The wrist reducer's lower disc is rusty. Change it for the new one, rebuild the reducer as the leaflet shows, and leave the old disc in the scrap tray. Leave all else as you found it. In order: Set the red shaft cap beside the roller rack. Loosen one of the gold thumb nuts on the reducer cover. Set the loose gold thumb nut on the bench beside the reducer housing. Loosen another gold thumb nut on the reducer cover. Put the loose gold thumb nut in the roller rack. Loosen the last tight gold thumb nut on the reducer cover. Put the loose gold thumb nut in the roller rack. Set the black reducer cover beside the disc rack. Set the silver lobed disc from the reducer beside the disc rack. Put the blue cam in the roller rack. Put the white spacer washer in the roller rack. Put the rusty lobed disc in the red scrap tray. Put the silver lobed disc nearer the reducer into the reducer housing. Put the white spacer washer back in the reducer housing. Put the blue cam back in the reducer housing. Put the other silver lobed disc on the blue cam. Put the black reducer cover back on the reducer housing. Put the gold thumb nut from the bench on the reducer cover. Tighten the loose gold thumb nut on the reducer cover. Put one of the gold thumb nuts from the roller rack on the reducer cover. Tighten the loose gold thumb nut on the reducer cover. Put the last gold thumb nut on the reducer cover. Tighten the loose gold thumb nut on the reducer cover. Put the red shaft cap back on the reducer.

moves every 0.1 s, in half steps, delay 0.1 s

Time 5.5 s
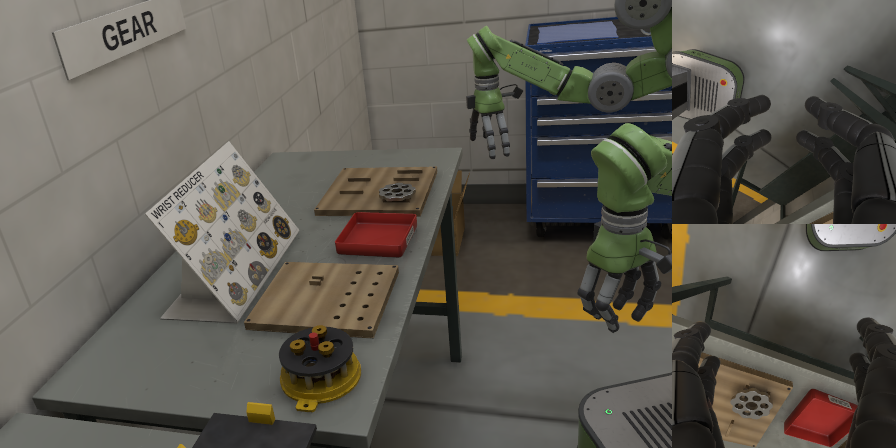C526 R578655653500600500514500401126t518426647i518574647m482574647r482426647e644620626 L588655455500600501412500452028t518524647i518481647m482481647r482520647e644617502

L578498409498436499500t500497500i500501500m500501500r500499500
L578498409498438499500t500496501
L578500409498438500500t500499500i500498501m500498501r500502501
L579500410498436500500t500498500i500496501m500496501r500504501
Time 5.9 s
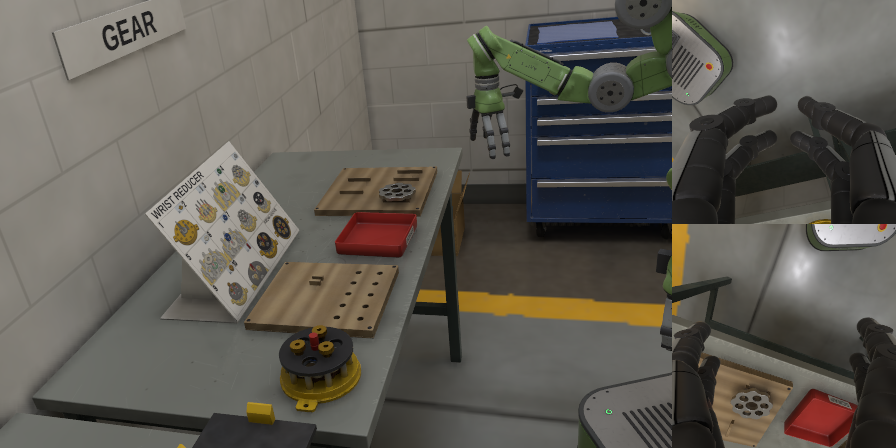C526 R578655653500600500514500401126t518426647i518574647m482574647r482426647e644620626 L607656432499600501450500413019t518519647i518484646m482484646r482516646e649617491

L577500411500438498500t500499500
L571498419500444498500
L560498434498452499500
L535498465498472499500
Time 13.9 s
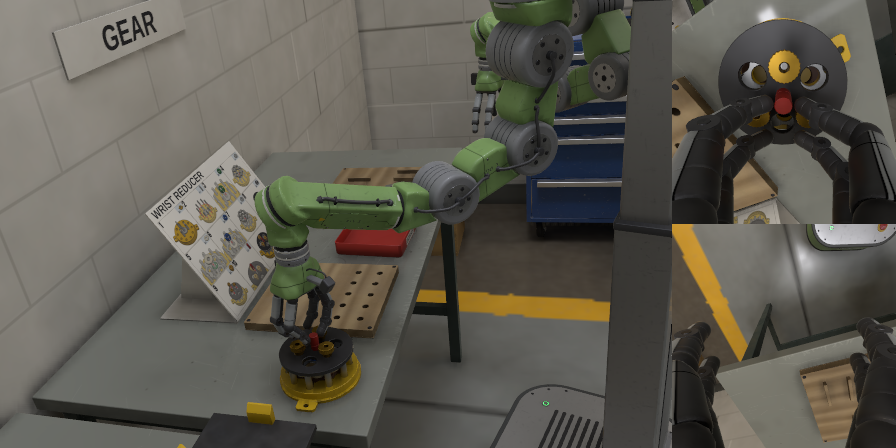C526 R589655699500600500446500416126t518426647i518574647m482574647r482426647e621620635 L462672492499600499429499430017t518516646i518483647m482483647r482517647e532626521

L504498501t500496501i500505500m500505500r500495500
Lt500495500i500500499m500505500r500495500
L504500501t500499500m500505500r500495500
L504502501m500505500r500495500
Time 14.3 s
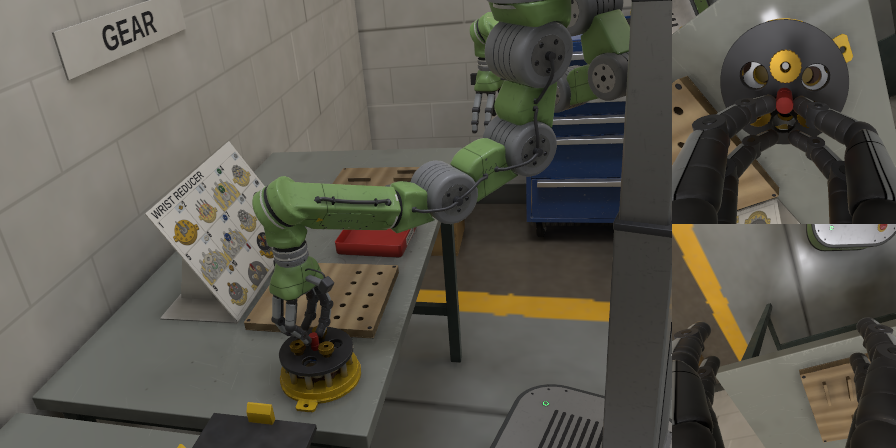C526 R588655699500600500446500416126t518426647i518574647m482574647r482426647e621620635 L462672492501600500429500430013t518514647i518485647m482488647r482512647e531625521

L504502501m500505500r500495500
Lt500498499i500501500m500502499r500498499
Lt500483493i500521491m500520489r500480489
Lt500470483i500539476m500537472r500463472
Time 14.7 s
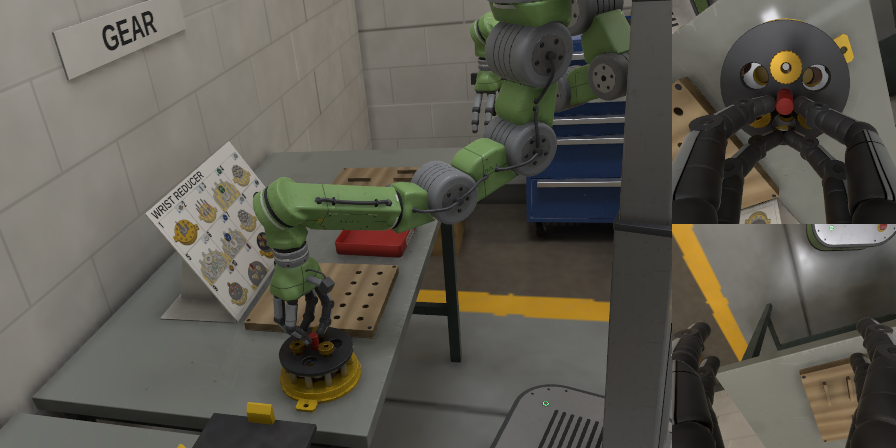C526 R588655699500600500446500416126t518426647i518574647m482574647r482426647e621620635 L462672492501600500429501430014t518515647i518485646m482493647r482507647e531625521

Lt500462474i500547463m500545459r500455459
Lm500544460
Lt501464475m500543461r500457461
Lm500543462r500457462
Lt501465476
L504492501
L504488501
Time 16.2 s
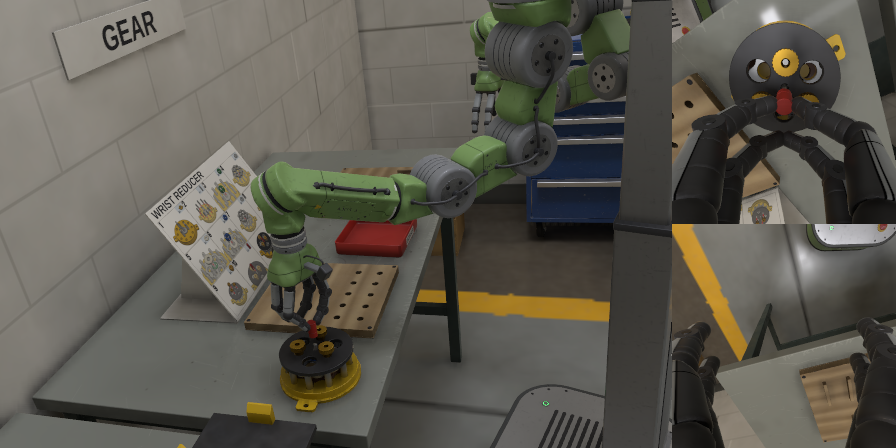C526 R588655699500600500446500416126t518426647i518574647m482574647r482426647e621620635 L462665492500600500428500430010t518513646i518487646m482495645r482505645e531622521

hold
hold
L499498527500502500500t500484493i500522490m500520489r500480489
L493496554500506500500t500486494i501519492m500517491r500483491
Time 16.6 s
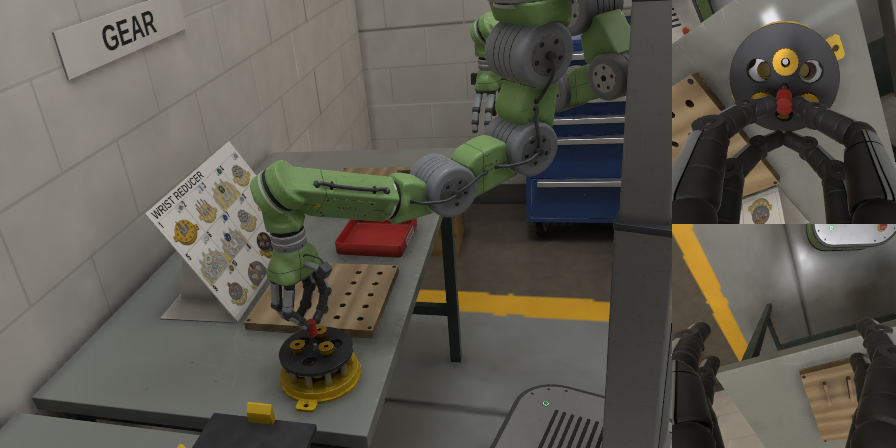C526 R588655699500600500446500416126t518426647i518574647m482574647r482426647e621620635 L461665495500600500428500431010t518513646i518487646m482495645r482505645e531622522

L487496575500510500500t500488495i501516493m500515493r500485493
L485496589500512500500t500489496i501514494m500513494r500487494
L482496597500512500500t500490496i501513494m500512494r500488494
L482496597502512501500i501512495m500511495r500489495
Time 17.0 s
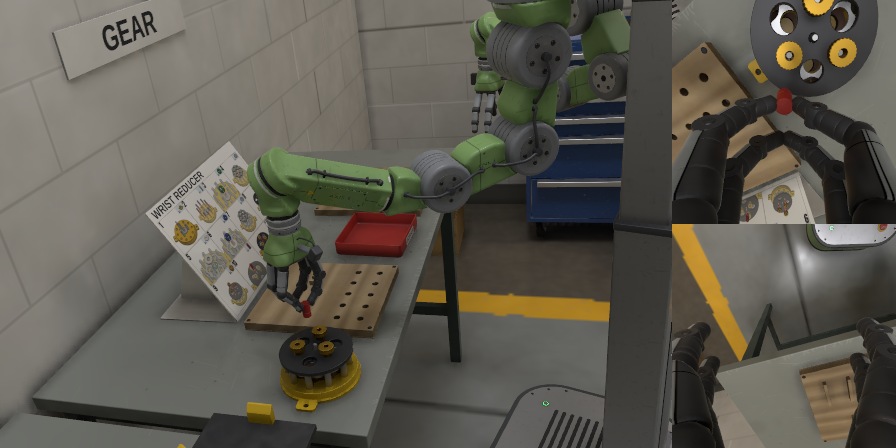C526 R588655699500600500446500416126t518426647i518574647m482574647r482426647e621620635 L458665513500600499422500437011t518513647i518487646m482495646r482506645e530622529

L483496595502512501500t500490496i501512495m500510495r500490495
L483496593502512501500t500491496i501511495
L483496595502512501500i501511496
L483496595500512500500i501512495m500511495
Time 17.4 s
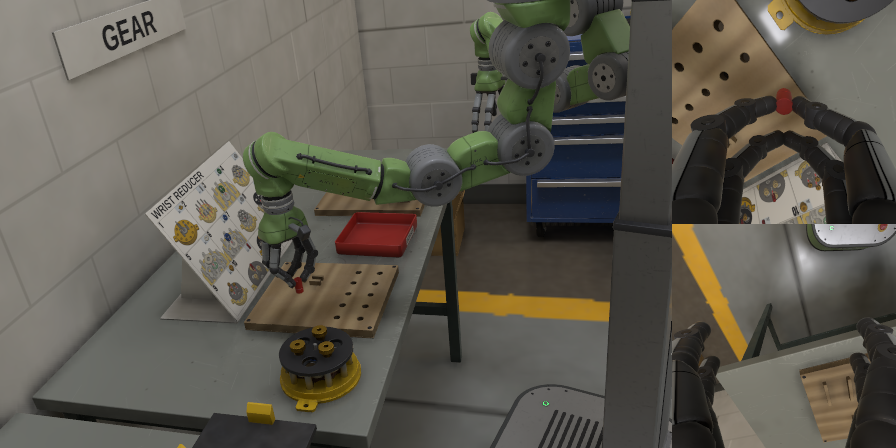C526 R588655699500600500446500416126t518426647i518574647m482574647r482426647e621620635 L453664535501600500417501445011t518513646i518486646m482494646r482506645e527622537

L481498594500512500500t500492497i501511496m500509496r500491496
L484504591502512501500t500490496i501513495m500512494r500488494
L488524578502510501500t500491496i501512495m500510495r500490495
L491548560501508502500t500489496i501514495m500513494r500487494
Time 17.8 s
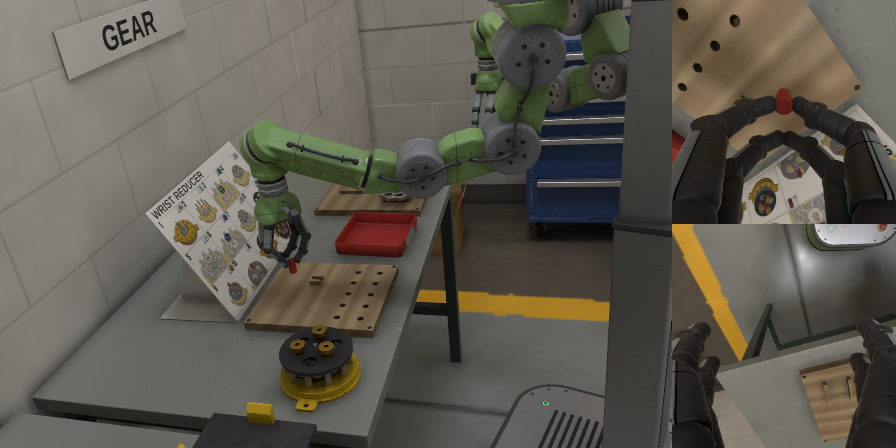C526 R588655699500600500446500416126t518426647i518574647m482574647r482426647e621620634 L449667554501600500412501452011t518513646i518486646m482494646r482506645e523622545

L495570532t500488495i501517493m500515492r500485492
L500580508t500486494i501519492m500517491r500483491
L502562499t500485493i501521490m500519489r500481489
L503534497t500483492i501523489m500521488r500479488
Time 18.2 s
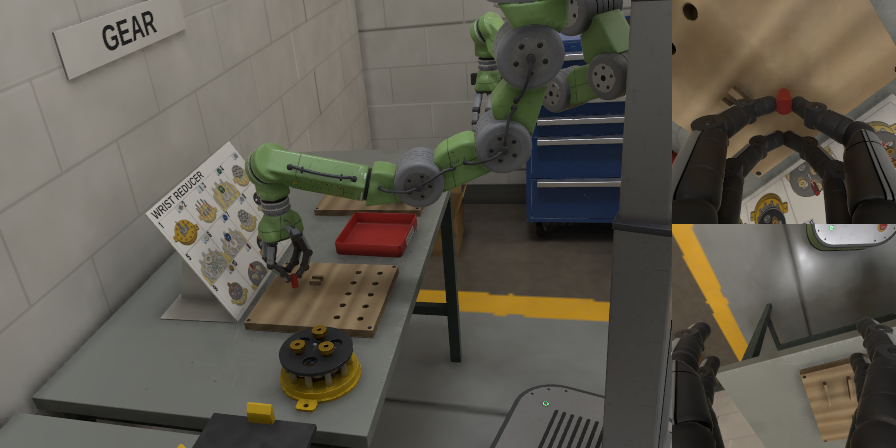C526 R588655699500600500446500416126t518426647i518574647m482574647r482426647e621620634 L448682559501600500411501454010t518513646i518486646m482495645r482505645e524629547

L503514497i501523489
Lt500488495i501516493m500514493r500486493
Lt500493497i501510496m500508496r500492496
Li501510496
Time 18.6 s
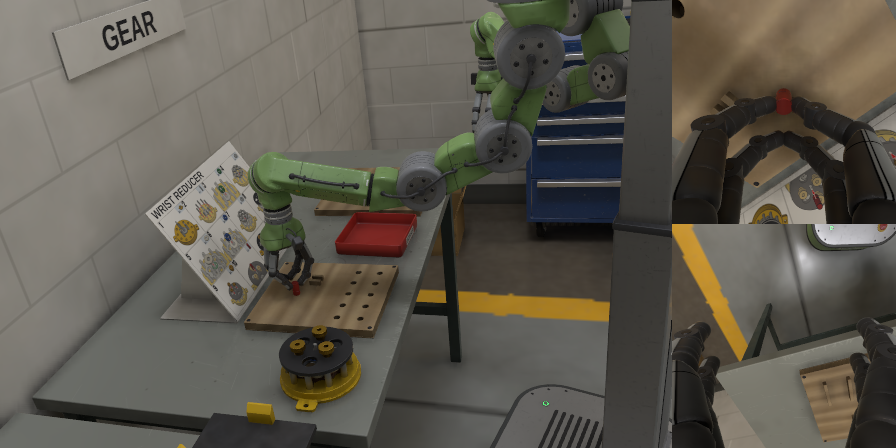C526 R589655699500600500446500416126t518426647i518574647m482574647r482426647e621620634 L448684559500600500412500453011t518513646i518486646m482495645r482506645e524630547

Li501511496
Li501511496r500491496
hold
L503500497
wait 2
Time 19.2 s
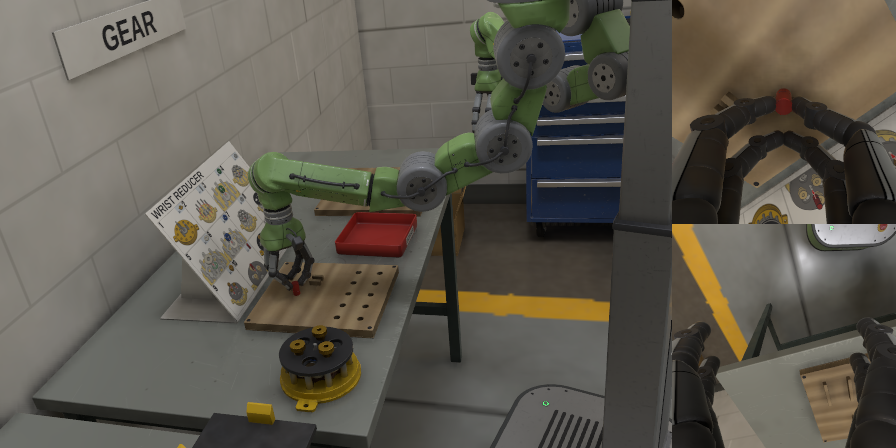C526 R588655699500600500446500416126t518426647i518574647m482574647r482426647e621620634 L449684558500600500411500453011t518513646i518486646m482494645r482506645e524630546

Li501511496
Li501511496
Lt500496498i501506498m500505498r500496498
Lt500501500i500501500m500501500r500499500
Li500499500m500499500r500501500
Lt500501500i500498500m500498500r500501500
Lt500502500i500498500m500498500r500502500
Lt500503500i500497500m500497500r500503500
Lt500505500i500494500m500491500r500509500
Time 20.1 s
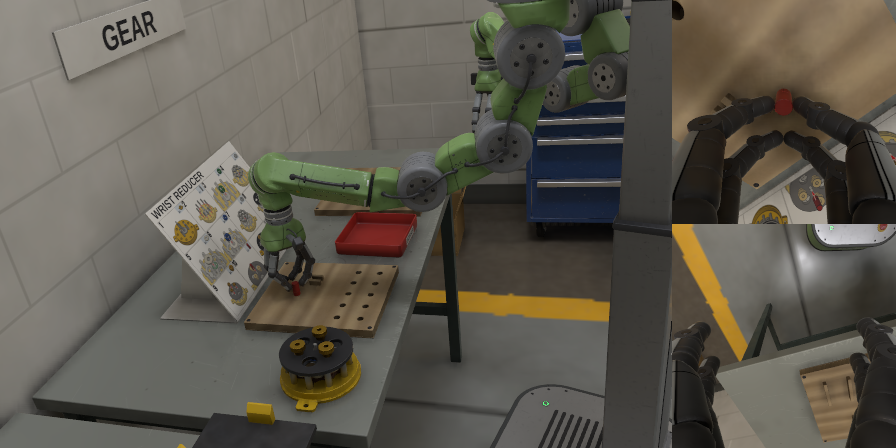C526 R588655699500600500446500416126t518426647i518574647m482574647r482426647e621620635 L449684558500600500412500453017t518516647i518483646m482491646r482509646e524630546

Lt500503500i500496501m500490501r500509501
Li500499501r500508501
Li500501500
Lm500498500
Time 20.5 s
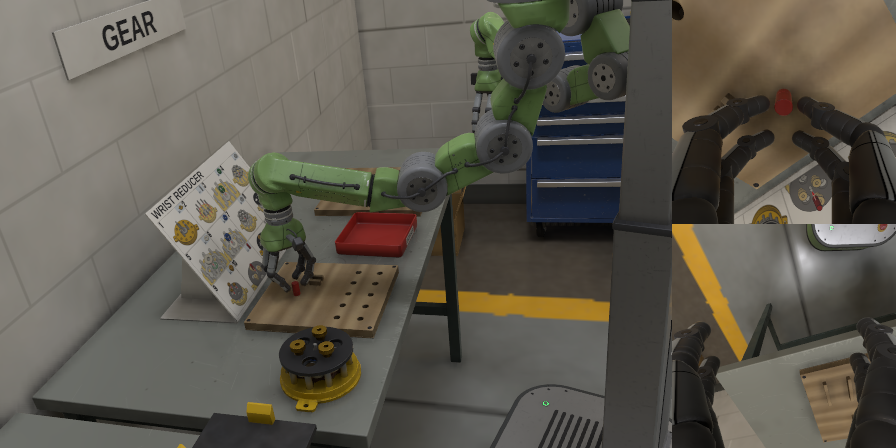C526 R588655699500600500446500416126t518426647i518574647m482574647r482426647e621620634 L449684558500600500412500453022t518519647i518481646m482482646r482518647e525630546

hold
Lr500501500
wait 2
L502478501t500499500m500501500r500499500
L502458499500502500500t500495498i500507498m500507498r500492498
L506436487500510500500t500498500i500501500m500502500r500498500
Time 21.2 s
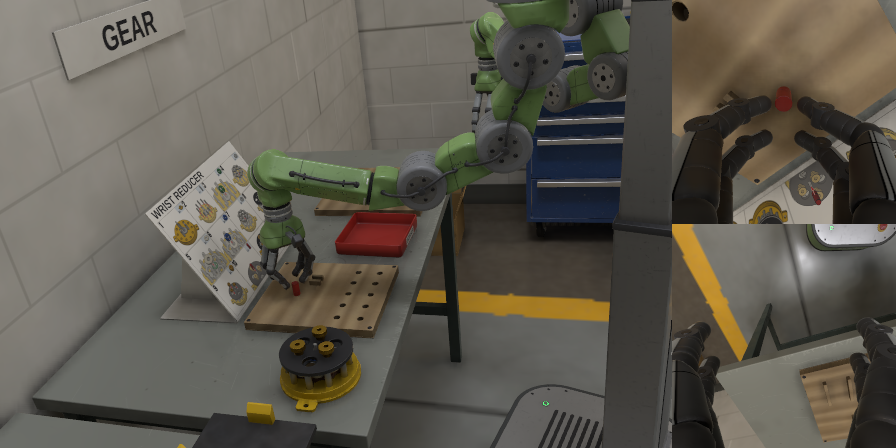C526 R588655699500600500446500416126t518426647i518574647m482574647r482426647e621620634 L449679558500600500411500454020t518518646i518482646m482483646r482517646e524628546

L510426472500524500500t500497499i500504499m500504499r500495499
L519444443501550498500t500491497i500512496m500512496r500488496
L526472418501572498500t500499500i500501500m500501500r500499500
L529488406501582498500t500495498i500508497m500508497r500492497
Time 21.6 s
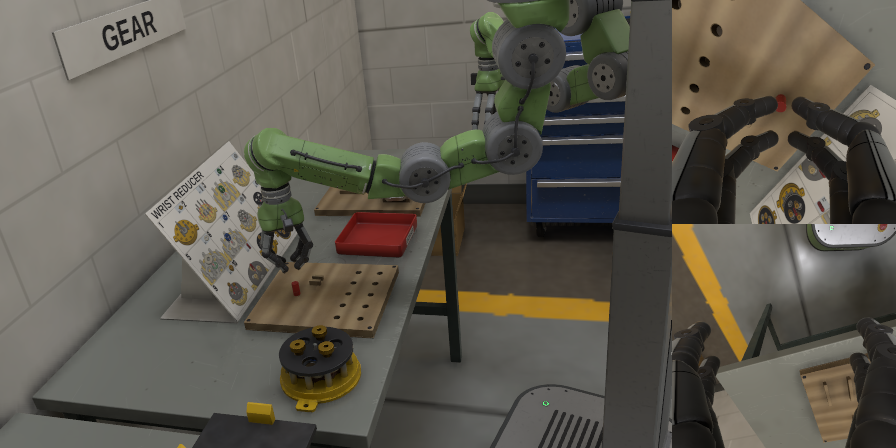C526 R588655699500600500446500416126t518426647i518574647m482574647r482426647e621620634 L451668549500600501402500480006t518511644i518489644m482490644r482509644e525624544

L530496404498586499500t500505503i500494503m500493503r500508503
L530498404498586499500t500504502
L532496405498586499500
L531496407500586500500i500497501
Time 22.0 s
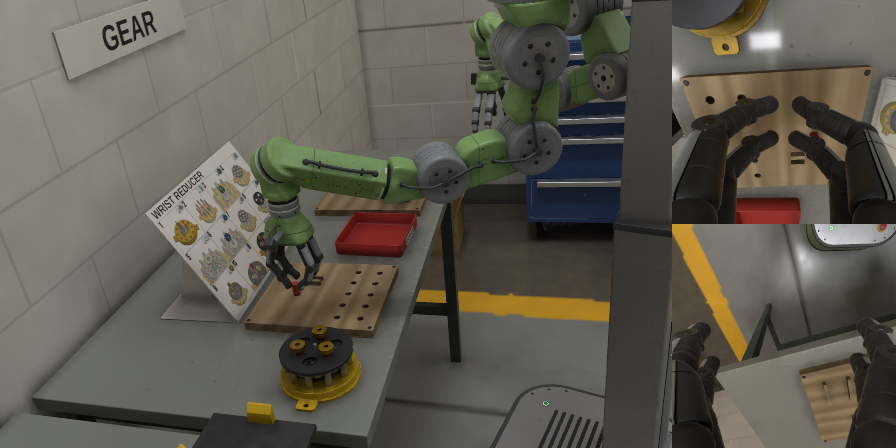C526 R588655699500600500446500416126t518426647i518574647m482574647r482426647e621620635 L458667526500600500414500551014t518515647i518485646m482486646r482515647e533621534

L531496407500586500500
L530498404498586499500m500499500
L530500409498584499500
L525508422500572500500
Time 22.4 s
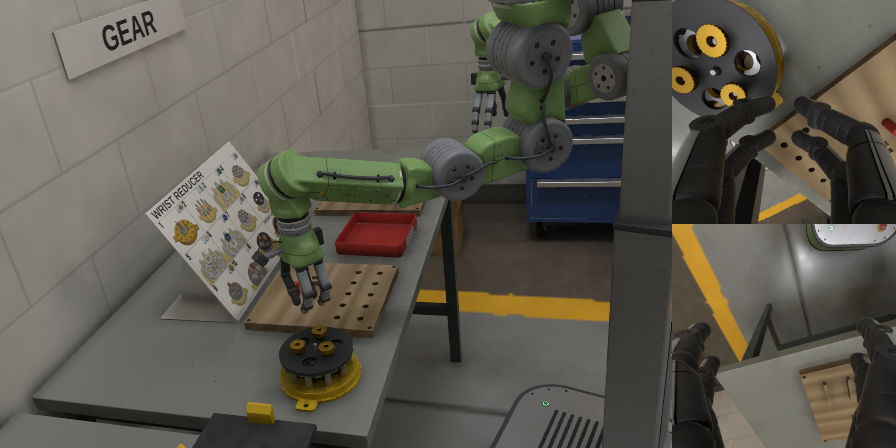C526 R588655699500600500446500416126t518426647i518574647m482574647r482426647e621620635 L464667508500600501455500589016t518516647i518484647m482484647r482516647e536618529

L520516439500556500500
L512512464498532499500
hold
hold
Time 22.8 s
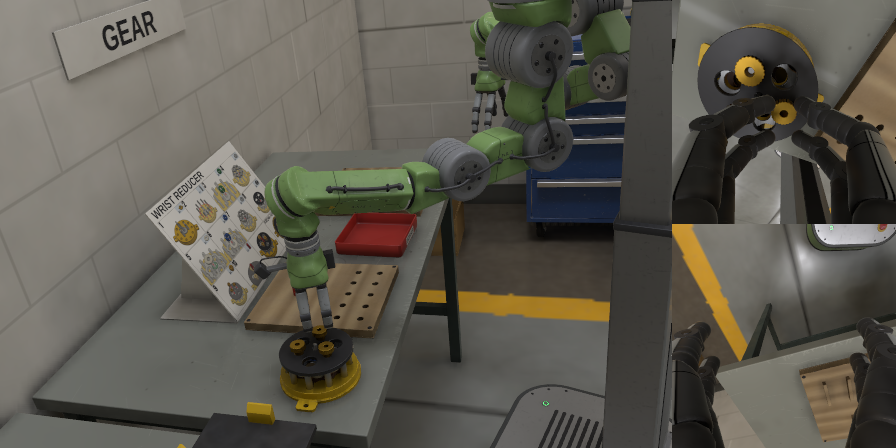C526 R588655699500600500446500416126t518426647i518574647m482574647r482426647e621620635 L467670496501600501488499599016t518516647i518484647m482484647r482516647e538616524

L503498503499500502500
hold
hold
L502512499
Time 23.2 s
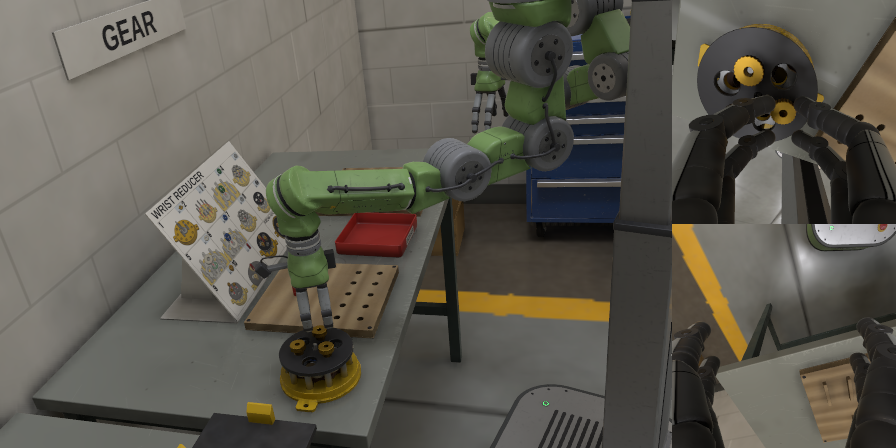C526 R588655699500600500446500416126t518426647i518574647m482574647r482426647e621620635 L467670497500600500488500599016t518516647i518484647m482484647r482516647e538616524

L502528499498498499500
L502528499
L502518501
L502508501
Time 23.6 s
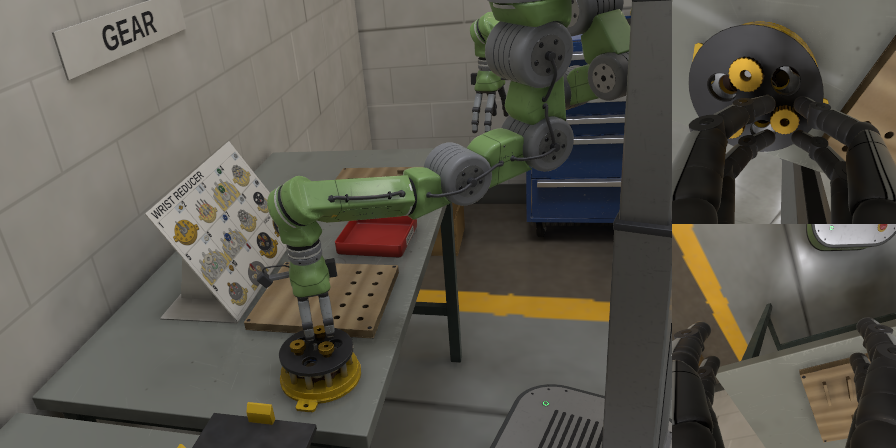C526 R588655699500600500446500416126t518426647i518574647m482574647r482426647e621620635 L467675496500600500488500599016t518516647i518484647m482484647r482516647e538619525

L504502501
hold
hold
hold
hold
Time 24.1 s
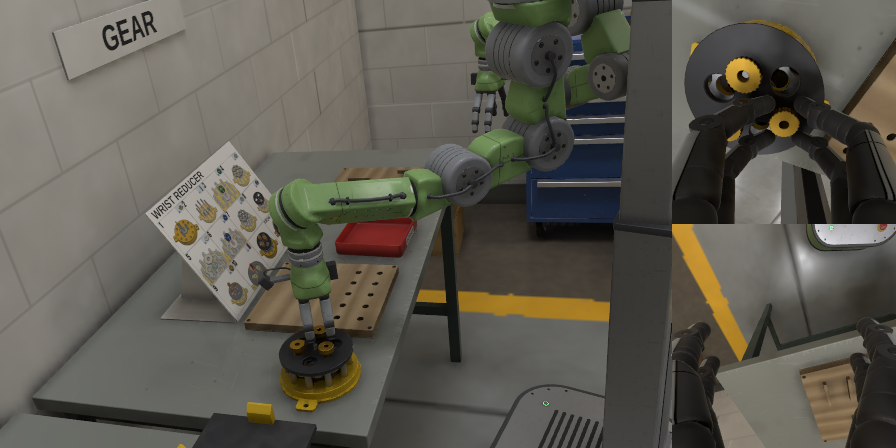C526 R588655699500600500446500416126t518426647i518574647m482574647r482426647e621620635 L467676496500600500488500599016t518516647i518484647m482484647r482516647e539619525

L502500499
L502504499
L502506501
L502506501
L502508501
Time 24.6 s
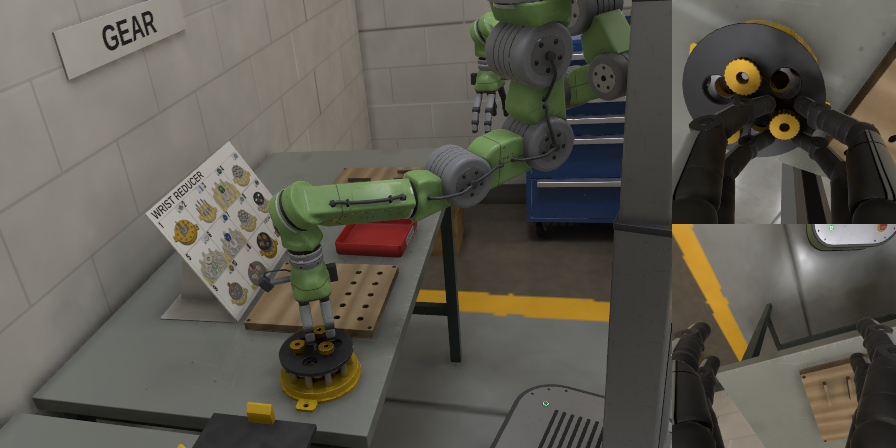C526 R588655699500600500446500416126t518426647i518574647m482574647r482426647e621620635 L467677496500600500487500599015t518516647i518485646m482484647r482516647e539620525

L502512499
L502498499r500501500
L502498499
hold
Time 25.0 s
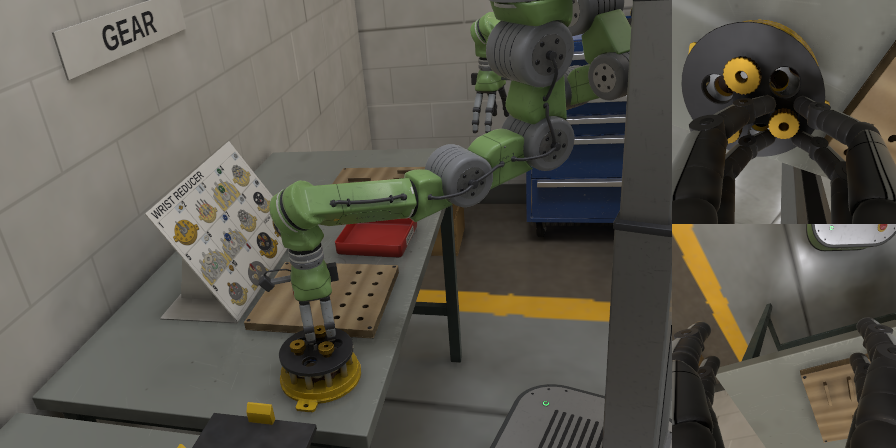C526 R588655699500600500446500416126t518426647i518574647m482574647r482426647e621620635 L467677496500600500487500599016t518516647i518485646m482484647r482516647e538620525

hold
hold
hold
hold
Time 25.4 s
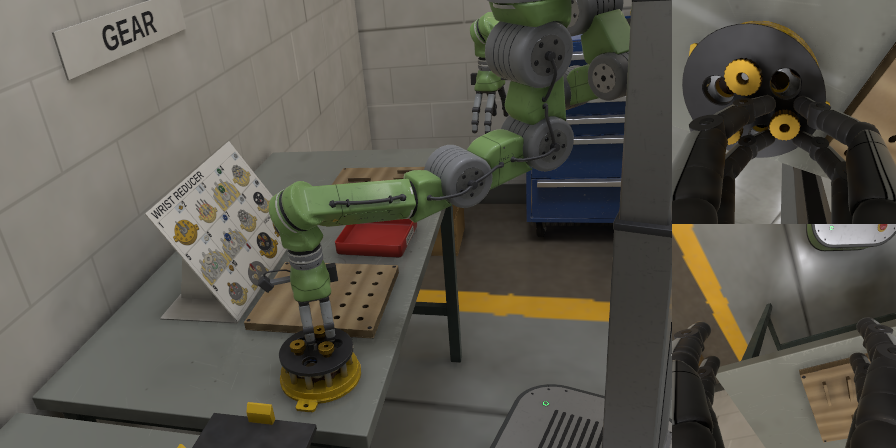C526 R588655699500600500446500416126t518426647i518574647m482574647r482426647e621620635 L467677496500600500488500599016t518516647i518485646m482484647r482516647e539620525

L502494499t500495500i500504500m500505500r500496500
L502490499r500495500
L502492501t500495500i500505500m500505500
Lt500494500i500505500m500505500r500495500
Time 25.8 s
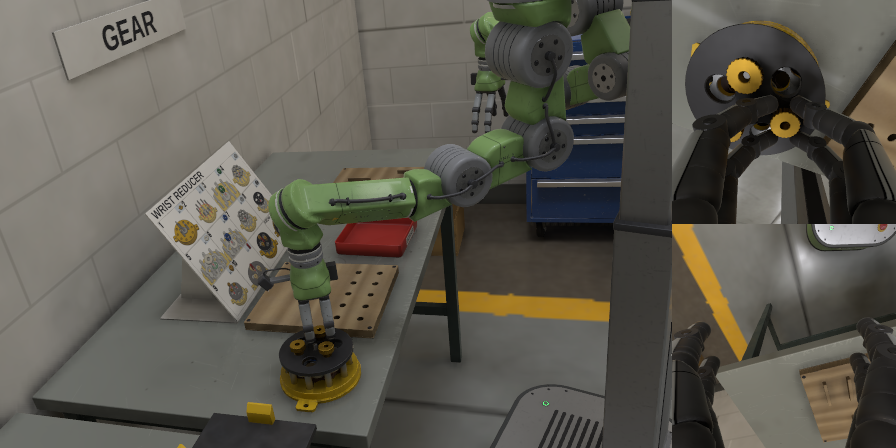C526 R588655699500600500446500416126t518426647i518574647m482574647r482426647e621620635 L467676496500600500488500599008t518512647i518488646m482488647r482512647e539619525

Lt500500499i500505500m500505500r500495500
L502496499499492502500i500505500m500505500r500495500
L502498499501454502500i500500499m500501500r500495500
L502498501502412501500t500494499i500505498m500505498r500495498
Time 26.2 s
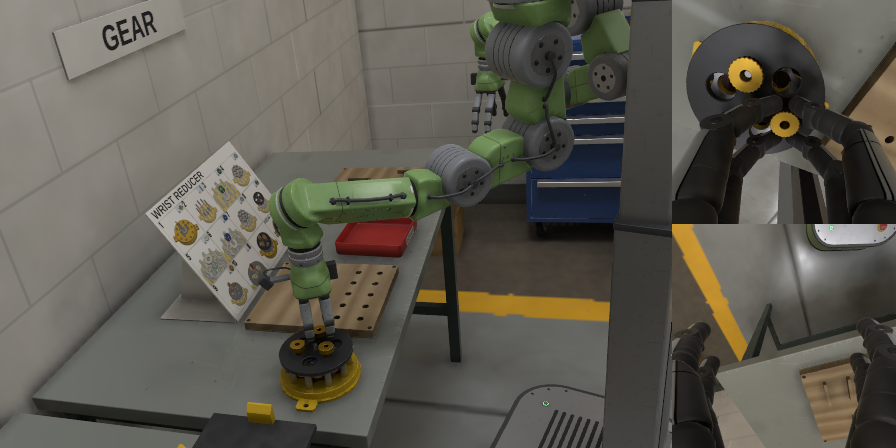C526 R588655699500600500446500416126t518426647i518574647m482574647r482426647e621620635 L467675496499600500473500596005t518512646i518492647m482492647r482508647e539620525

L502498501500392500500t500490497i500509495m500510495r500491495
L502498501500390500500t500488496i500513494m500514493r500488493
L502496499500390500500t500489495i500514493m500515492r500486492
L502496499500390500500i500514493m500515492
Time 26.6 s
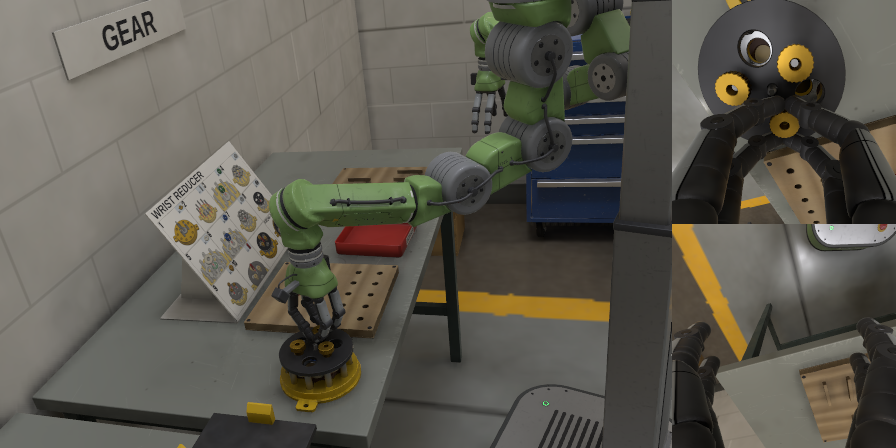C526 R588655699500600500446500416126t518426647i518574647m482574647r482426647e621620635 L467676496500600500411500545000t519507646i518494645m482494646r482506646e538624524

L502496499500390500500
L502494499500390500500
L502494499500388500500t499490496
L502496499500388500500
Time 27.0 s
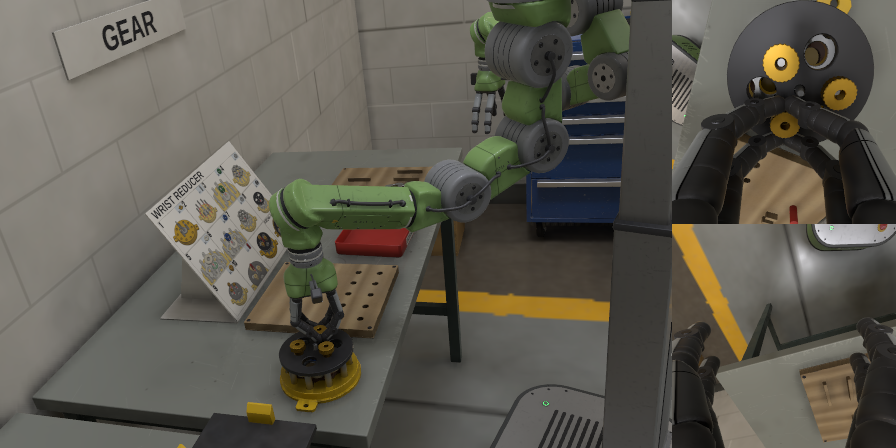C526 R588655699500600500446500416126t518426647i518574647m482574647r482426647e621620635 L467676497500600500404500473000t519507645i518494645m482494646r482506645e538627524

L502496499500390500500
L502496499500390500500m500515493
L502496499500390500500i500514493r500486493
L502496499500390500500
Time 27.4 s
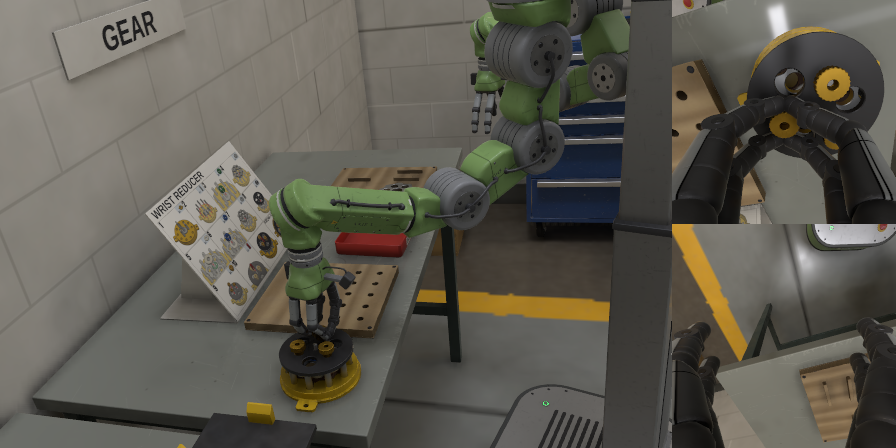C526 R588655699500600500446500416126t518426647i518574647m482574647r482426647e621620635 L467676497500600500467500406000t519506646i518494645m482494646r482506645e537631524

L502496499500390500500
L502496499500388500500
L502496499500388500500
L504496499500390500500
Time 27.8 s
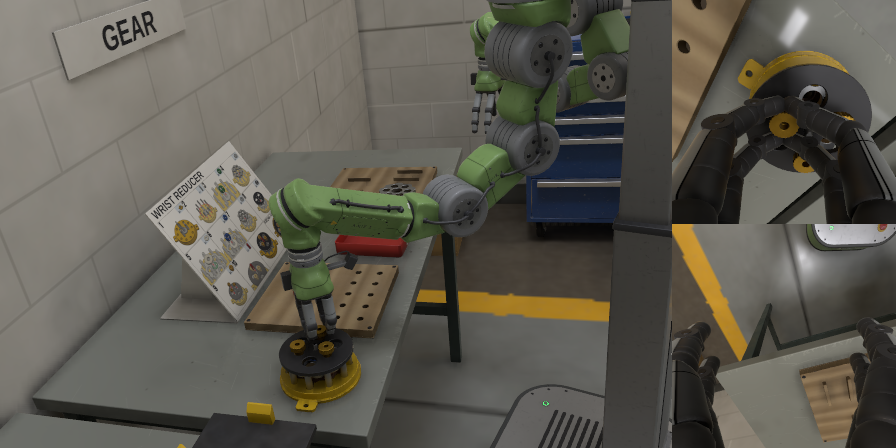C526 R588655699500600500446500416126t518426647i518574647m482574647r482426647e621620635 L467675497500600500549500413000t519506646i518494645m482494646r482506645e536635524

L504496499500390500500
L504496499500390500500
L504496499500390500500e498506499
L504496499500388500500
